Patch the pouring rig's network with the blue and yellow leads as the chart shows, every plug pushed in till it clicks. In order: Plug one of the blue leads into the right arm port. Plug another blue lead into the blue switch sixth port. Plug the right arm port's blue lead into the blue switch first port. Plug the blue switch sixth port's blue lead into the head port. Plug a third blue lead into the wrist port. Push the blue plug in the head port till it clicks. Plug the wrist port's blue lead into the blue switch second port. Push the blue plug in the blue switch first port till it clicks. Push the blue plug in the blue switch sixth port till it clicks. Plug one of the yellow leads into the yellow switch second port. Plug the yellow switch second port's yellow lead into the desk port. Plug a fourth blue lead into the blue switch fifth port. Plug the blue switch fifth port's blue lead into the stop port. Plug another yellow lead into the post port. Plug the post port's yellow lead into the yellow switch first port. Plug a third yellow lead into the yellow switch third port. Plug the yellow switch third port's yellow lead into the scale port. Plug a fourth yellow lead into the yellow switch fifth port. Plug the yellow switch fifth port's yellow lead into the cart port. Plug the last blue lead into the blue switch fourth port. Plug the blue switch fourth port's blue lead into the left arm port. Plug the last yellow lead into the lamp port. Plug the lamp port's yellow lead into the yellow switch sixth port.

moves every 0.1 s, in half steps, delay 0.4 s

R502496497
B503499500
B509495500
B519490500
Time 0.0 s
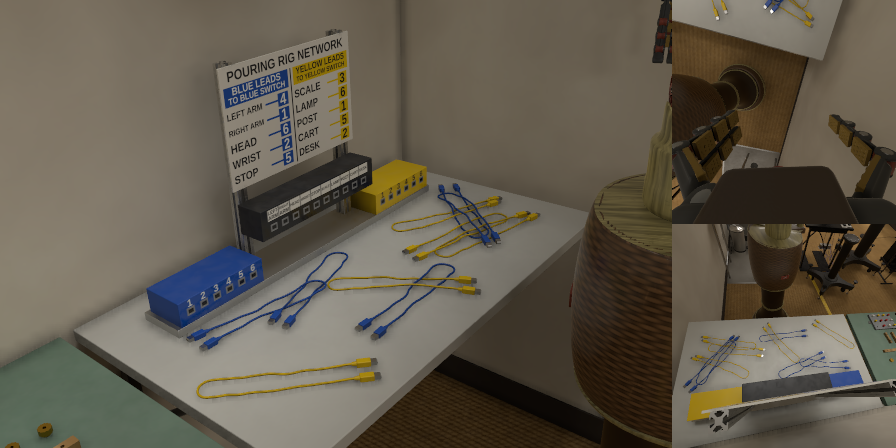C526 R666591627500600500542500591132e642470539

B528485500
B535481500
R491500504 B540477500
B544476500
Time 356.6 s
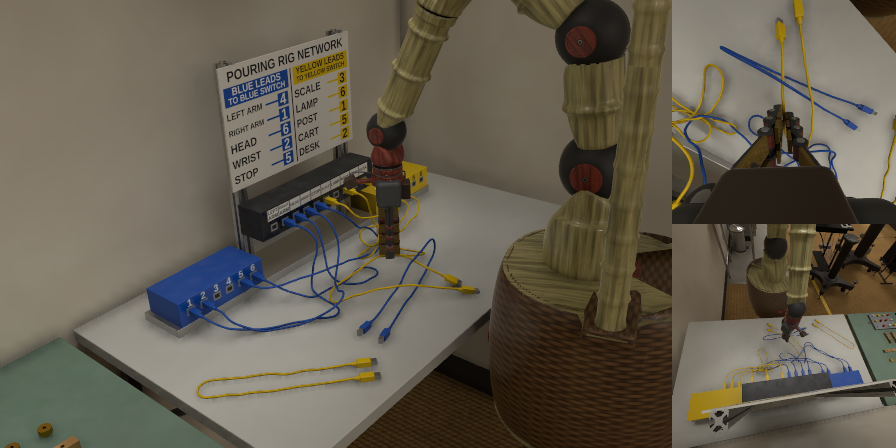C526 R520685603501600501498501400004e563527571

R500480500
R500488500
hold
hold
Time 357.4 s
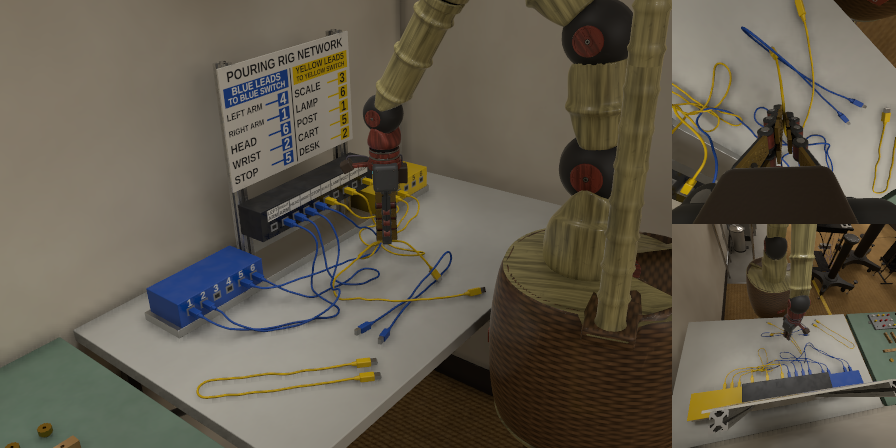C526 R518676603501600500498500400004e568523567

hold
hold
hold
hold
hold
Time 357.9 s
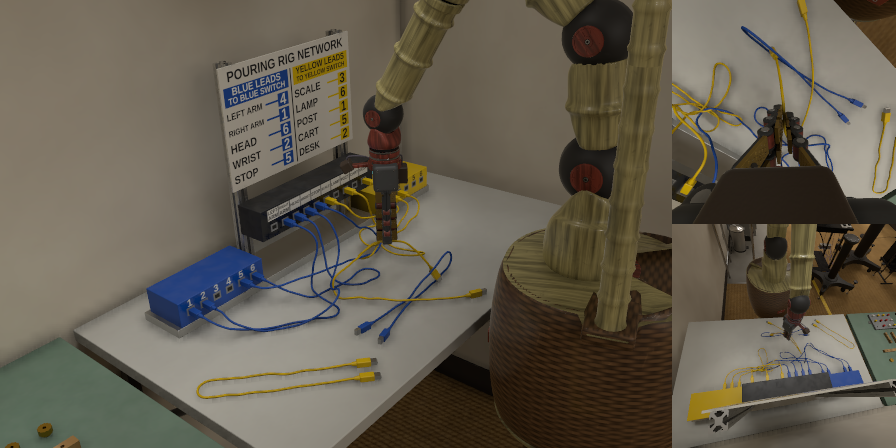C526 R518677603501600500498500400004e568523567

R500492500
R500486500
R497478500
R496476498
R494474500
R493474501
R493472501
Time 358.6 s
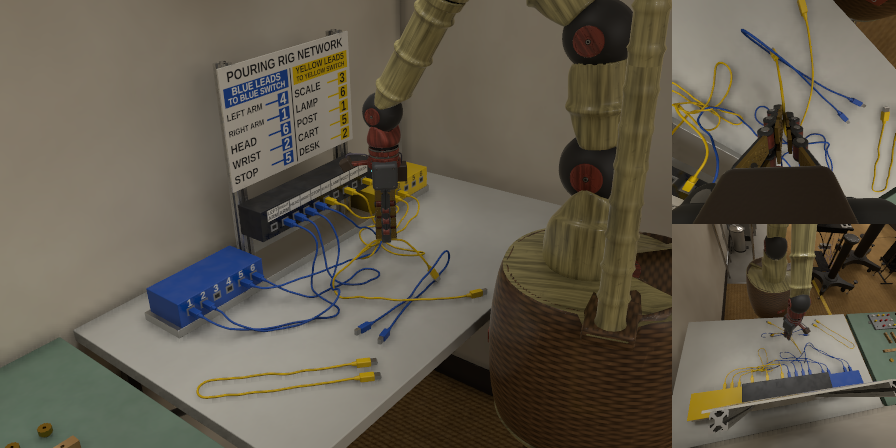C526 R518675603501600500498501400004e568522566

R494472500
R497478500
R499484499
hold
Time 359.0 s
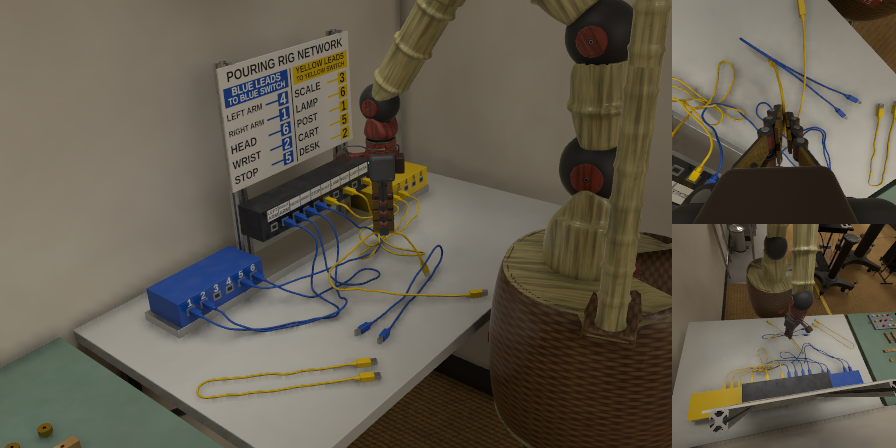C526 R517670603501600500498501400004e570521565

R500494500
hold
hold
hold
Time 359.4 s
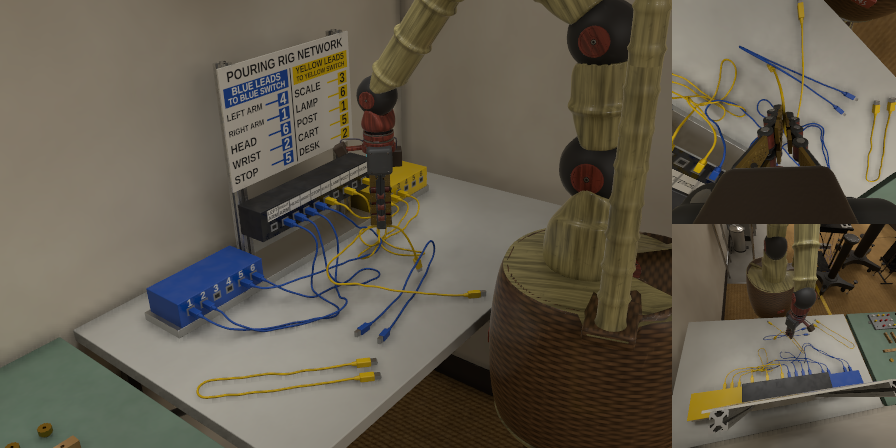C526 R515667603501600500498500400004e572519563

hold
hold
hold
hold
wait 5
